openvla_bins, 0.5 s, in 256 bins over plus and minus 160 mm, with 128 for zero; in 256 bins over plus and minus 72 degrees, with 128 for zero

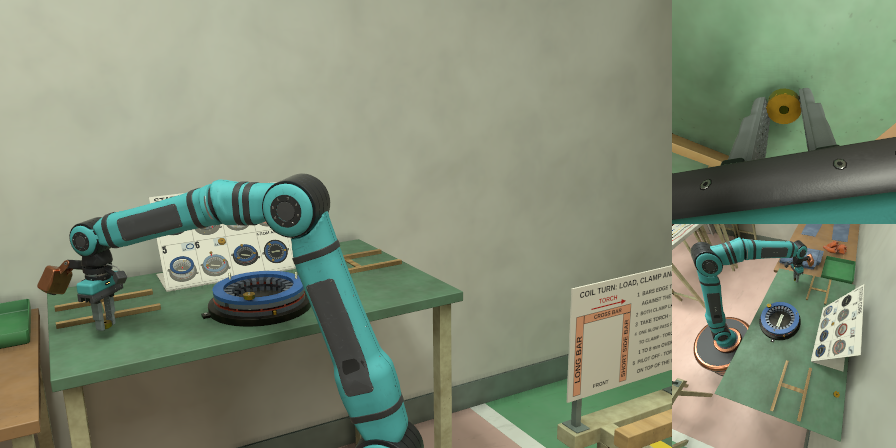R -578 247 1621, 5 97 24, -35 24 -90, 29. Base. Camera 641, -5 -97 -24

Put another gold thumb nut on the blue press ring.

182 75 162 125 67 113 0 128 128 128
